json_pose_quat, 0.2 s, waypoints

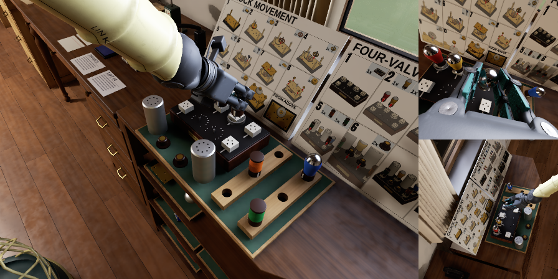R 889 -190 187, 70 14 -69, 20 -98 0, 35. Camera 554 -599 596, 37 58 -73, 84 -54 -1
{"arm": {"position": [0.889, -0.190, 0.187], "rotation": [0.040, -0.916, -0.090, -0.389], "gripper": 0.035}}

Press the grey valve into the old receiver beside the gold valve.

{"arm": {"position": [0.909, -0.165, 0.185], "rotation": [-0.008, -0.921, 0.015, -0.390], "gripper": 0.025}}
